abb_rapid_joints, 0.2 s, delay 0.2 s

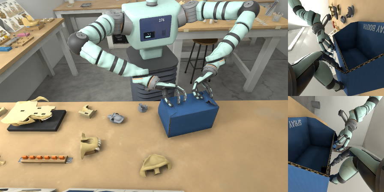R joints 86 56 -102 111 138 35 -115, 543 -53 156, 83 15 -54, 4 95 32, 32, tips 4 14 103, 17 46 105, 3 71 105. L joints 95 58 -110 110 139 28 -111, 547 70 156, 82 -13 -56, 2 98 -20, 37, tips 3 -6 103, 17 -40 101, 3 -71 105. Torso joints 307. Base. Camera 993 -299 655, -72 16 -67, 26 96 -4
T_ROB_R: MoveAbsJ [86.4,56.5,-102.3,111.2,138.1,35.4,-115.1], vmax, fine, tool0;
T_ROB_R: g_MoveTo 32.4;
T_ROB_R: Set_thumb [3.6,13.7,103.3];
T_ROB_R: Set_index [17.2,46.0,105.3];
T_ROB_R: Set_middle [3.2,71.3,105.3];
T_ROB_L: MoveAbsJ [94.8,57.5,-110.5,109.9,138.7,28.1,-110.7], vmax, fine, tool0;
T_ROB_L: g_MoveTo 37.3;
T_ROB_L: Set_thumb [2.9,-5.6,103.0];
T_ROB_L: Set_index [17.3,-40.0,101.4];
T_ROB_L: Set_middle [3.3,-70.8,105.0];
Set_torso [306.7];
Set_base [0.0,0.0,0.0];

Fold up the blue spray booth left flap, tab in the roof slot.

T_ROB_R: MoveAbsJ [85.3,56.4,-101.4,110.4,137.2,34.5,-113.8], vmax, fine, tool0;
T_ROB_R: g_MoveTo 37.0;
T_ROB_R: Set_thumb [13.6,9.0,103.8];
T_ROB_R: Set_index [17.2,45.8,105.3];
T_ROB_R: Set_middle [3.1,70.6,105.4];
T_ROB_L: MoveAbsJ [99.2,55.8,-114.4,109.4,142.8,27.1,-112.4], vmax, fine, tool0;
T_ROB_L: g_MoveTo 22.7;
T_ROB_L: Set_thumb [13.0,-9.5,103.9];
T_ROB_L: Set_index [16.8,-36.3,99.7];
T_ROB_L: Set_middle [3.1,-70.2,105.0];
